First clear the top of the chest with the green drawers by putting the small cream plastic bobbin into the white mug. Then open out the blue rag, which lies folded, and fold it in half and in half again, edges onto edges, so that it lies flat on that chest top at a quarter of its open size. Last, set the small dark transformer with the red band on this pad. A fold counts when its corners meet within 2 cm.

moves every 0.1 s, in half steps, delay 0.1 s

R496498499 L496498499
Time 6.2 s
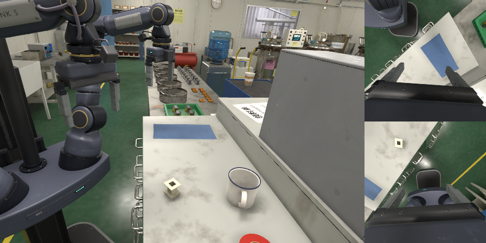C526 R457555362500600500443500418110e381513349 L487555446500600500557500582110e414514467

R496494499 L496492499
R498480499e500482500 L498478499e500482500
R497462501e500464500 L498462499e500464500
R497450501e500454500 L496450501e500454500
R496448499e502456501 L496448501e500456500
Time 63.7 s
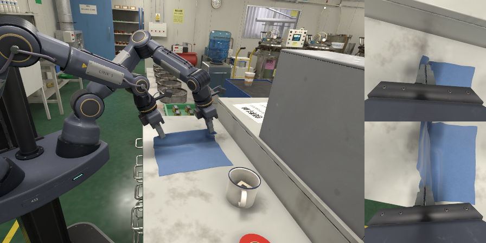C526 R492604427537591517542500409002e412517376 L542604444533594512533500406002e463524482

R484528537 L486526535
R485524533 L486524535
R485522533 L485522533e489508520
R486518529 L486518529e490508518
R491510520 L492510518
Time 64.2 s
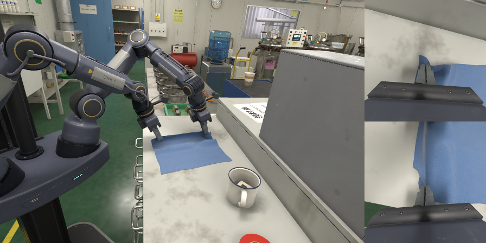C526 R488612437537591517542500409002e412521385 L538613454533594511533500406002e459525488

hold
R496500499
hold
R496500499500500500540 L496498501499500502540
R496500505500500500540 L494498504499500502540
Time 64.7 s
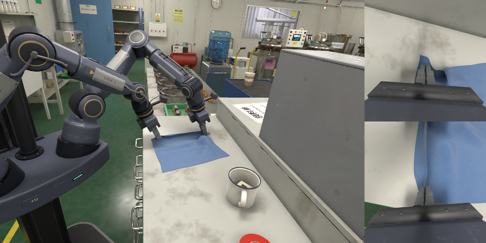C526 R487613439537591517542500409002e412521385 L537613456533594511533500406002e458525488

R493500508500500500540 L495500509500500500540
R492500512500500500540 L494498513501500498540
R494500513500500500540 L494498513500500500540
R494500513500500500529 L494498511500500500535
R494500511 L494498511
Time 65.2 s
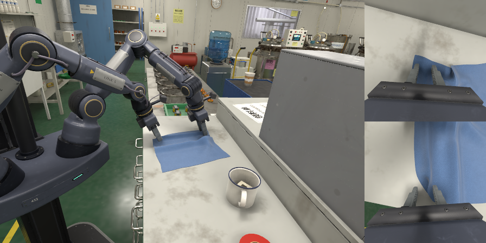C526 R486613442537591517542500409053e411522387 L537613459532594511533500406043e457524489

R492500510 L492498510
R492500512 L492498512
R491500514 L494498513
R494500513 L494500513
R494500513 L494500513
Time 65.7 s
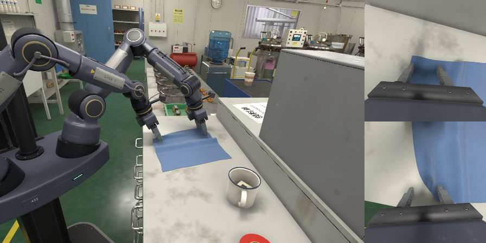C526 R485613444537591517542499409060e411522389 L536613462532594511533500406060e455523489

R494500513 L494500513
R494500513 L494502513
R494500511 L494502513
R496500507
hold
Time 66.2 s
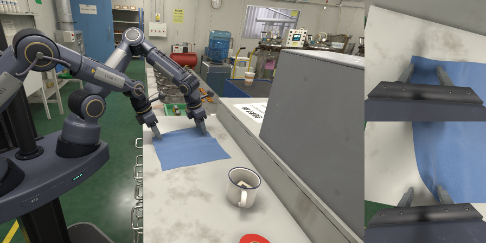C526 R484613448537591517542499409060e410523392 L535614465533594511533500406060e453523490

hold
hold
R496476499 L496476501
R497450497499500502500 L496448499
R503428484499502504500 L499428483499500502500
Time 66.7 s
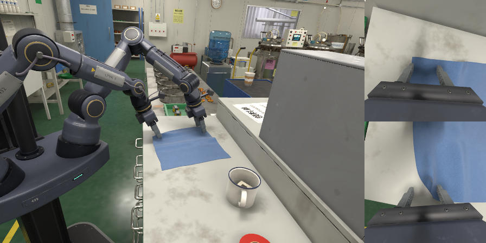C526 R484611448537591517542499409060e410523391 L534611465532594511533500406060e452522489

R511428468498504508500 L501428465498500508500
R523442442495506515500 L506442437495500515500
R532460422493508523500 L509458415493500521500
R536472415491510527500 L510472404493500523500e570538485
R534474414489510526500 L509474408493500523500e573540478
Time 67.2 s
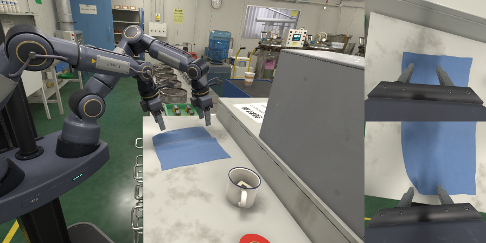C526 R491595432523597510537501407060e415522382 L537595448519598507533500406060e460522484

R524480434492508518500 L504480430494500517500e556530476
R515484454496506513500 L501484452496500511500
R506490477 L498490474
hold
R496498501498500499500
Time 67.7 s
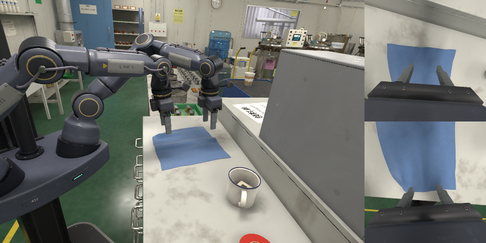C526 R496592422513599505533501405060e420527380 L538593437510599504533500406060e468527480

hold
hold
R492512518500498500500
R487526540499496502500
R481536559499494502500
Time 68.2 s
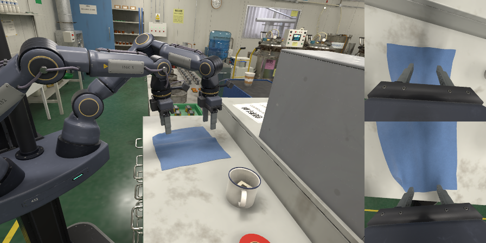C526 R494595426512599505534500406060e420529382 L538593437510599504533500406060e468527480

R479540565499492502500
R479540563499492502500
R482542555499494502500
R488540538
R492538518500498500500
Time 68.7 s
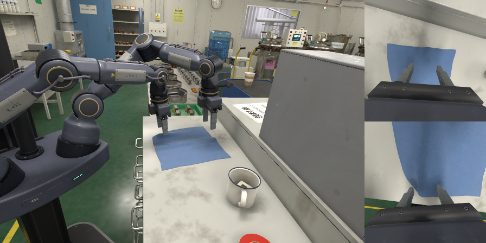C526 R491605440510599504539500408060e422535391 L538593437510599504533500406060e468527480

R496534505
R499534497
R501528490
R503516484
R502504488
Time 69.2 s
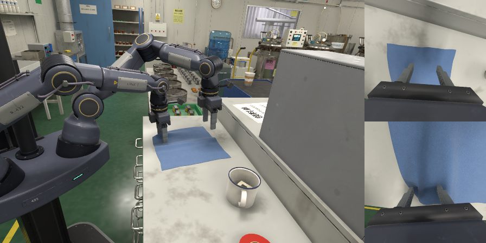C526 R491614440510599504539500408060e423538392 L538593437510599504533500406060e468527480

hold
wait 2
R496500499500500500540
hold
R498502499
R498502499
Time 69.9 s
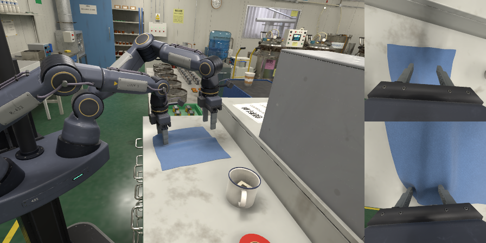C526 R491614439510599504539500408074e423538391 L538593437510599504533500406060e468527480

R496502499
R496504499
R496504501
R495502503
R494502506
R493502508
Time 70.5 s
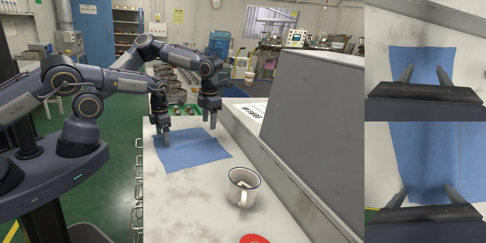C526 R491614440510599504539500408100e423539392 L538593437510599504533500406060e468527480

R493502508
R493504508
R491502508
R491502508
R493504508
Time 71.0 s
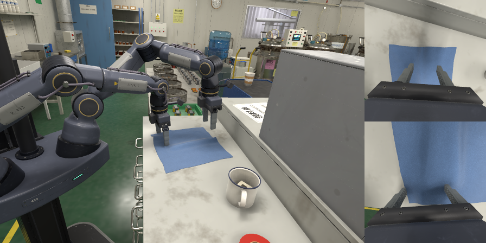C526 R491614441510599504539500408100e423539393 L538593437510599504533500406060e468527480

R493504508
R491502510
R491502510
hold
R495502503
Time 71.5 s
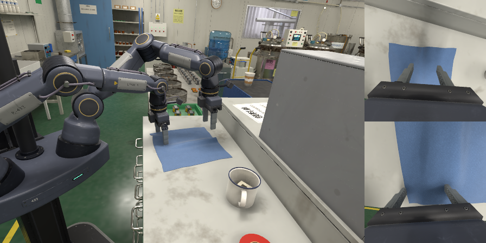C526 R490614443510599504539500408100e423540394 L538593437510599504533500406060e468527480

hold
hold
R496474501
R497446497
R504428476501502498500
R511430449501506498500
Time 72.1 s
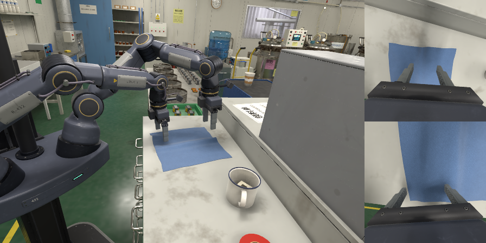C526 R490608443510599504539500408100e421536392 L538593437510599504533500406060e468527480

R517438423501508496500
R520446414501508496500
R516460425501506496500
R511472447501506498500
R503484472
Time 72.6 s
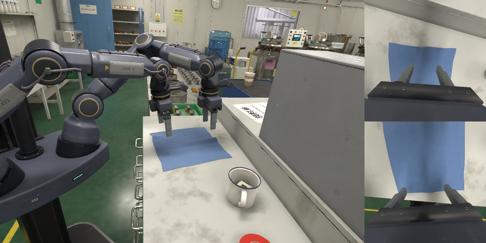C526 R495594426513599505534500406100e420528382 L538593437510599504533500406060e468527480

hold
R496498499
hold
R496502501500500500460 L496500499
R497522503500498500500 L496520505500498500500
R498544506500494500500 L496544511498496499500
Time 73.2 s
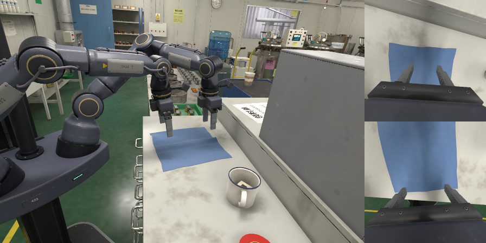C526 R495593422513599505532500405100e420527380 L538593437510599504533500406060e468527480

R500560506500492500500 L497560516498494499500
R500562506499494497500 L495562515500494500500
R499554504499496497500 L497554510500496500500
R497544501 L496544505500498500500
R498536499 L497536503e512522508
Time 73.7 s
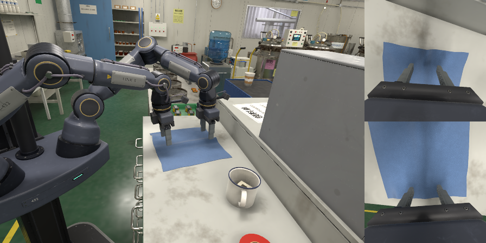C526 R496608424513599505537499407060e423531381 L538608441510599504537500407060e470531483

R498532499 L496530501
R496520501 L496518499
hold
L498498499
hold
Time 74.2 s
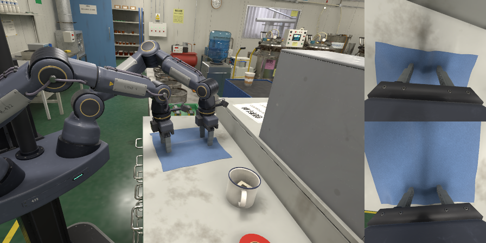C526 R496614424513599505537499407060e424533382 L538614441509599504537500407060e471534483

R498498499
hold
R498500499
R498502499 L496502499
R498504499 L498504499
R498506499 L498504499
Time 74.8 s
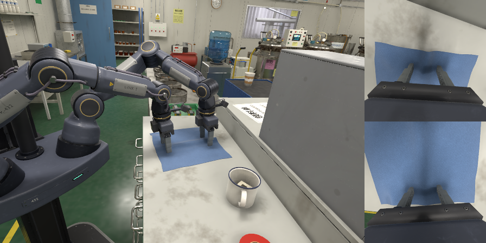C526 R496614424513599505537499407060e424533382 L538614441510599504537500407060e472534483

L497506501
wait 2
R498506499500500500490 L498504499500500500490
R498506499500500500490 L498504499500500500490
R499506497500500500490 L498504499500500500490
R496506499 L498504499500500500490
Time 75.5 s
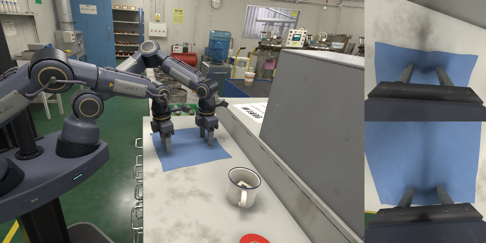C526 R496614424513599505537500407054e424533382 L538614441510599504537500407050e472534483

R496506499500500500490 L498504499500500500490
R496506499500500500490 L498504499500500500490
R496506499500500500490 L498504499500500500490
R496506499499500502490 L497502501
R496506499497500501490
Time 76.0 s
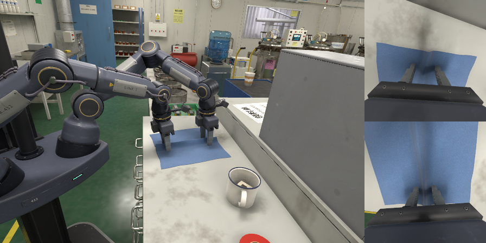C526 R496614424514599506537500407031e424533381 L538614441509599504537500407049e472534483

R496504499498500499490 L498504499500500500490
R496506499500500500490 L496504499500500500490
R496506501500500500490 L496504501500500500490
R496506499500500500494 L496502501500500500490
R496506499500500500494 L498504499500500500490
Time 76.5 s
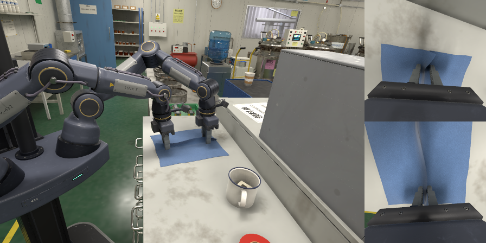C526 R496614424513599505537500407005e424533382 L538614441509599504537500407020e472534483

L498504499500500500490
L496504499500500500494
R494506498 L496504501500500500495
L496504499500500500495
hold
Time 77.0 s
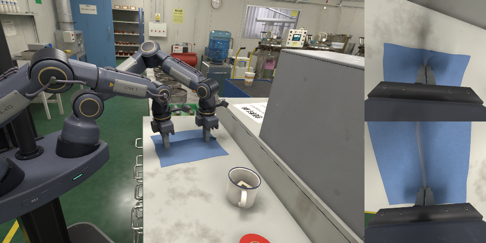C526 R496614424513599505537500407003e424533382 L538614441509599504537500407003e472534483

hold
hold
hold
R494482498 L496480501
R494454498 L496452501
R496424501 L496424499
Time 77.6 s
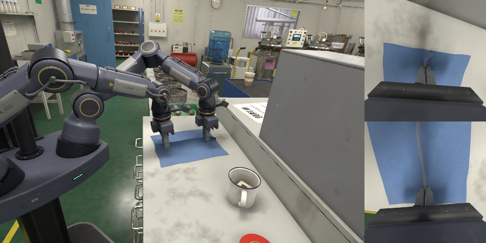C526 R496612424513599505537500407003e423532381 L538612441509600504538500407002e470532483

R494412498 L494410498501500498500
R497406497 L497406497
R500408494499498502500 L498408493e489480488
R504420480 L504422480
R509436465 L511436468
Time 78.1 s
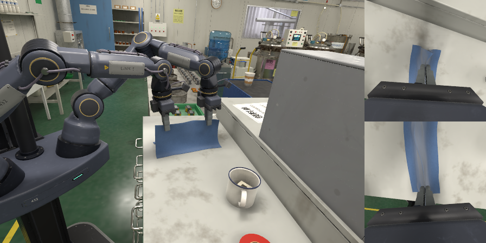C526 R496589423513599505538500407003e421528380 L538589440510599504538499407002e466525479

R514454452 L515454454
R518466445 L517466447
R519474441 L519474443
R519478441 L519476441
R517482449 L517480449
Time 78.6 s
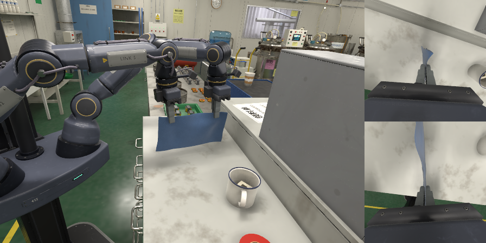C526 R502579410512599505538500407003e423528374 L543579427510599504538500407002e475527469

R511486459 L513484460
R505490478 L506490477
R499494491
R496500499
hold
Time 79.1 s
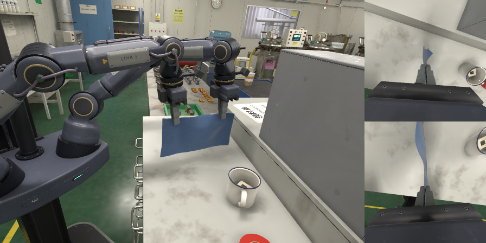C526 R504577403512599505538500408003e424529372 L546577420510599504538500407002e478528465

hold
hold
hold
hold
hold
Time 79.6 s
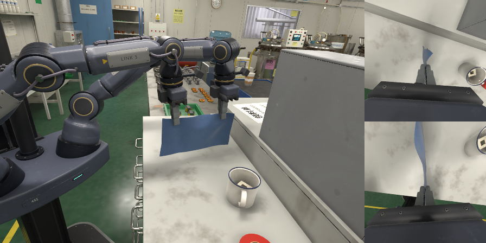C526 R504577403512599505538500407003e424529372 L546577420510599504538500407002e478528465

R491514514491500495500 L491514514492500498500
R486528531484502492500 L486530531484500492500
R479536546478502491500 L479536544478500491500e459496575
R479536546477500488500 L479536546478502491500
R479536544478500491500 L479534544477502493500
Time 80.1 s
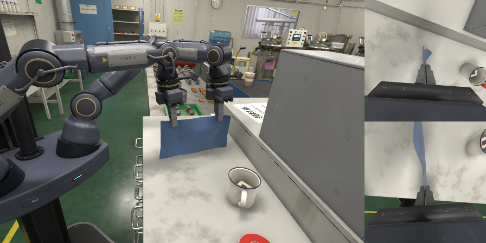C526 R502583410518598493537487408003e420527381 L543583427515599492537487408002e469527478

R477534543476500490500 L479534546475500492500
R477534545476500490500 L479532544476500490500
R479530544478500491500 L479532544476500490500
R481532540478500491500 L481532540476500490500
R481532538478500491500 L481532538477500493500
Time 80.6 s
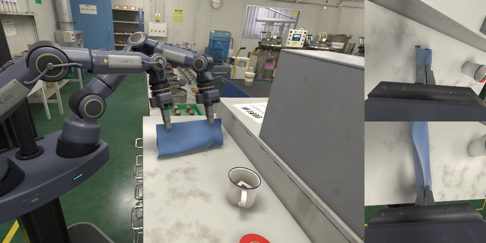C526 R497592422526593473535465413003e416532396 L539592438523593471535465413002e455528493

R482532534480500491500 L482532534479500493500
R485532533482500492500 L485530533480500491500
R486530529484500492500 L486528529482500492500
R486528525484500492500 L487528527485500493500
R487526521485500493500 L486526523487500496500e479546539
